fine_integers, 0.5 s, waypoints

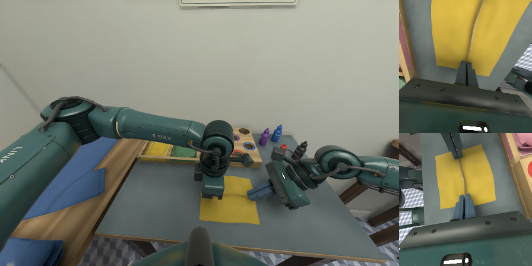R 316 -156 20, 4 65 -76, 100 -6 0, 2. L 324 -29 17, 0 4 -100, -100 7 0, 2. Base. Head 0 37. Camera 117 0 398, 80 0 -60, 0 -100 0
31575,-15566,1978,-18724,-17527,-6927,214,32406,-2874,1732,-21275,22712,489,207,0,0,0,2,6491

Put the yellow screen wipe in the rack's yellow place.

33533,-11428,10468,-19973,-16375,-7462,7,36025,830,10257,-19757,23975,457,0,-1,-7,-1,2,6500
